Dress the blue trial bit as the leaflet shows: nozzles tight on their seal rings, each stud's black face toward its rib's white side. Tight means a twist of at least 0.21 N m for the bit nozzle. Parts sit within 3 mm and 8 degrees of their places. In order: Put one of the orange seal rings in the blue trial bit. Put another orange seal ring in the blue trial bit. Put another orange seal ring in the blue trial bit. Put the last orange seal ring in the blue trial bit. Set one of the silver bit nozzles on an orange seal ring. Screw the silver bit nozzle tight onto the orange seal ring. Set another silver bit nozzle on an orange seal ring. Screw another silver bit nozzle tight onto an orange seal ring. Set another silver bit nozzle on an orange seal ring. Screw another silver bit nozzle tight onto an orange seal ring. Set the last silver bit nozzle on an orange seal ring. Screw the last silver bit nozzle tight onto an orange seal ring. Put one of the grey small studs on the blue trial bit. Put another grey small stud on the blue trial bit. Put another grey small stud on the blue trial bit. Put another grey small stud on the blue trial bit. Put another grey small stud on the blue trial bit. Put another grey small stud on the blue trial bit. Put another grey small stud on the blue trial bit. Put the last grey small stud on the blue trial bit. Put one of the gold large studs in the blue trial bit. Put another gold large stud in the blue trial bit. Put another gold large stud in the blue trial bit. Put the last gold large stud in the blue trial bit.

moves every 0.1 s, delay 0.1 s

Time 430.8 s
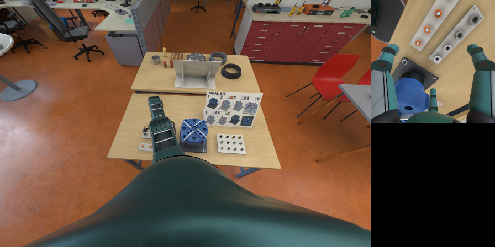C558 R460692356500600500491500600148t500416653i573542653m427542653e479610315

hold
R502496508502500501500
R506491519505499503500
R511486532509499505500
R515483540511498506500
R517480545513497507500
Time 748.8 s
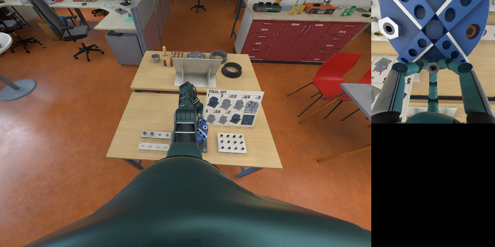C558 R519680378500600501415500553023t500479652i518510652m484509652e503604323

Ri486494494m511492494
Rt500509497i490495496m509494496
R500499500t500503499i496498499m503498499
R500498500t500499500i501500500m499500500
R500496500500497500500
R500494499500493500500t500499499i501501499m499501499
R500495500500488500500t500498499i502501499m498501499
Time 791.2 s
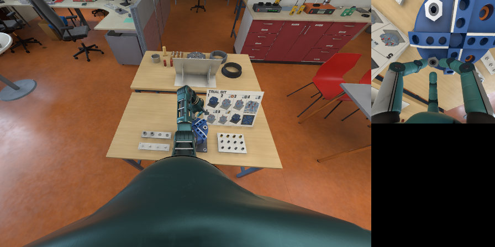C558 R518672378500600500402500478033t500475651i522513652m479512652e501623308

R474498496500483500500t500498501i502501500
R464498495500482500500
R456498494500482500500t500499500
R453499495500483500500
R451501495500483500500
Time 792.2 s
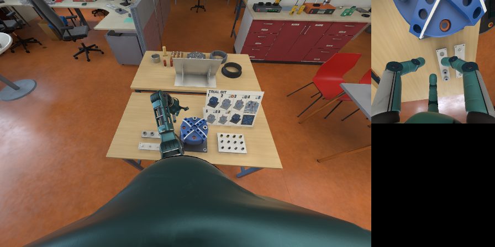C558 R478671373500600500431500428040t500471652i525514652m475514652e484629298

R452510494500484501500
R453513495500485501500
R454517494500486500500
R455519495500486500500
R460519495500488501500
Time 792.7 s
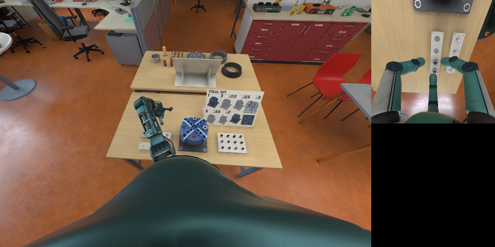C558 R454678369501600500453500412040t500471652i525514652m475514652e475627296

R466517495500490501500
R473514496500492501500
R478512497500494501500
R484508499501495501500
R489506499
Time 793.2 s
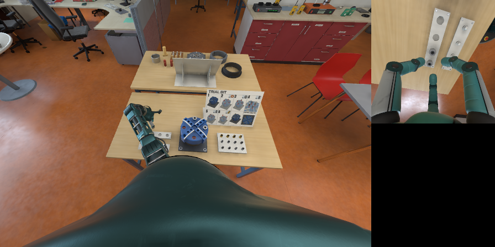C558 R438685368500600499467499406040t500471652i525514652m475514652e469625296

R493504499500498500500
R496503500
R499501500500499500500
hold
R500500500
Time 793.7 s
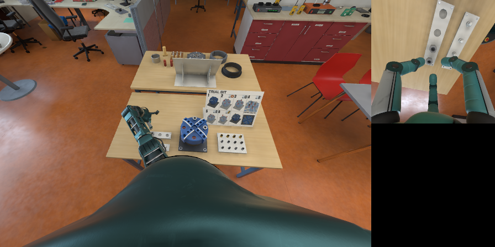C558 R436687367500600500470500405040t500471652i525514652m475514652e468624296

hold
hold
hold
R500504500e500504500
R500511500e500511500
R501519500e500518500
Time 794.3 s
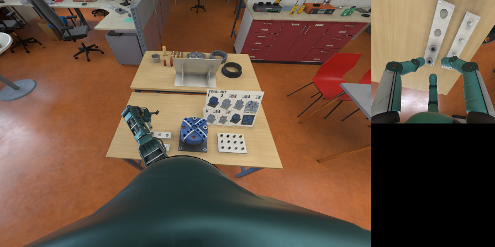C558 R436687367500600500470500405040t500471652i525514652m475514652e468624297

R500525501e500521501
R500527501e500522501
R500525500e500522500
R500521500e500522500
R500521500e500522500
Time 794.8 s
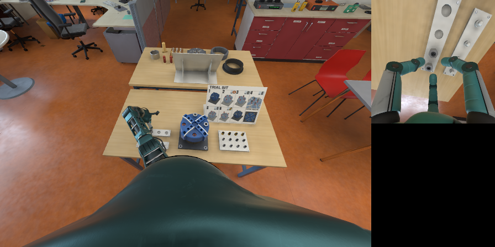C558 R436689367500600500470500405040t500471652i525514652m475514652e468624297

R500522500e500522500
R500522500e500522500
R500520500e500522499
R500515500e501523499
hold
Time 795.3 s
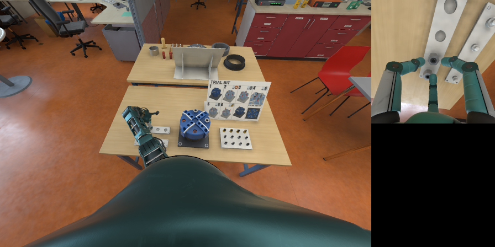C558 R436688368500600500470500405040t500471652i525514652m475514652e468624297

hold
hold
hold
hold
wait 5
R500504499
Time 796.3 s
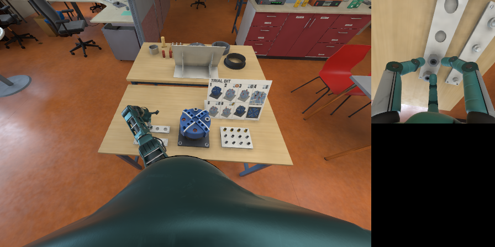C558 R436687368500600500470500405040t500471652i525514652m475514652e468624297

R500507499
R500512499
R500513500
R500513500
R500510500
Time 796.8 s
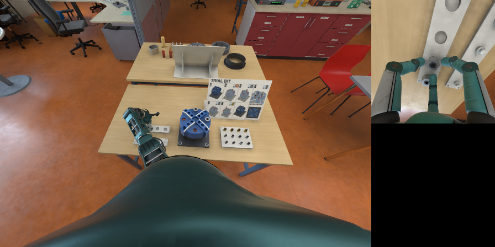C558 R436692367500600500470500405040t500471652i525514652m475514652e468623297

R500507500
R501504500
hold
hold
hold
hold
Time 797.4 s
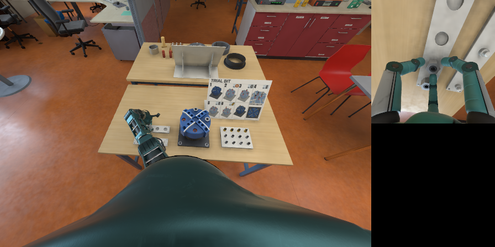C558 R436694367500600500470500405040t500471652i525514652m475514652e468623297

hold
hold
R500501500
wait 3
Rt500504500i496498500m504498500
hold
Rt500504500i496498500m504497500
Rt500504500i496498500m504497500
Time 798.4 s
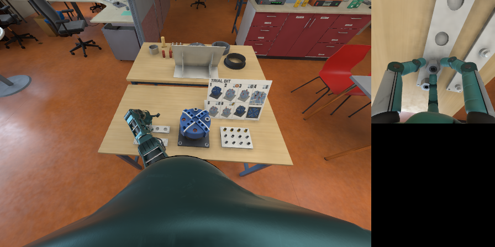C558 R436695367500600500470500405033t500475652i522513652m478512652e468623298

Rt500504500i496498500m504497500
Rt500504500i496498500m504497500
Rt500504500i496498500m505497500
Rt500502499i497498498m504498498
Rt500507497i491495495m510494495
Rt500512495i485491492m516491491
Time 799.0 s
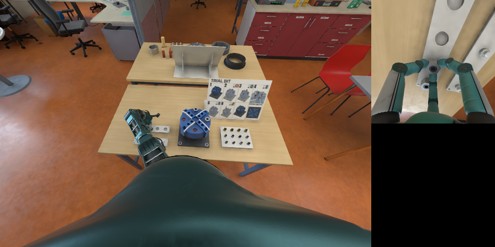C558 R436695367500600500470500405024t500479652i518510652m483510653e468623298

Rt500512494i484491491m516491490
Ri485491492m516491491
hold
hold
R500498500
R500493500e500494500
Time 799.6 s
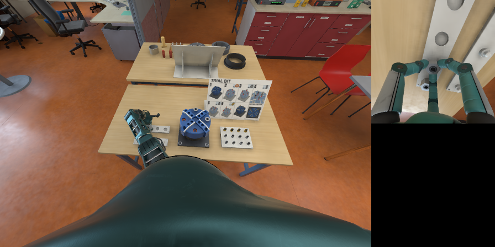C558 R436695367500600500470500405023t500480652i517510652m484510652e468623297

R500486500e500486500
R500479500e500479500
R500474499e500478499
R500471499e501478499
R500472500e501478499
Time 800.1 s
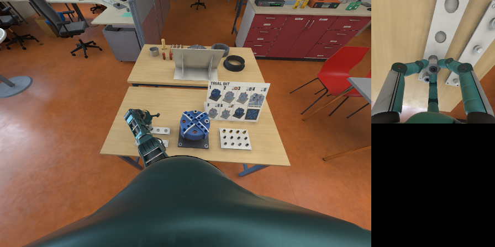C558 R436694367500600500470500405023t500480652i517510652m484510652e468623297

R500475500e500478500
R500478500e500478500
R500479500e500478500
R500480500e500478500
R500478500e500478500
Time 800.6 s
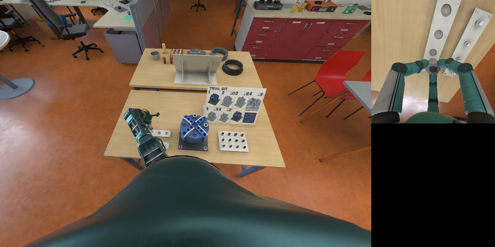C558 R436693367500600500470500405023t500480652i517510652m484510652e468622297

R500478500e500478500
R500478500e500478500
R501478500e500478500
R500478500e500478500
R500481499e500478500
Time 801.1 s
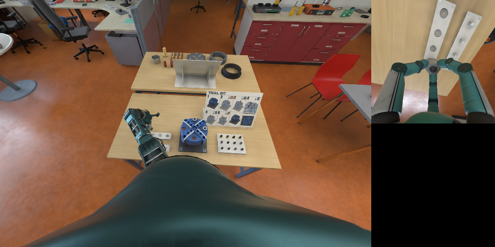C558 R436693367500600500470500405023t500480652i517510652m484510652e468623297

R500486499e499479501
hold
hold
hold
R500498501
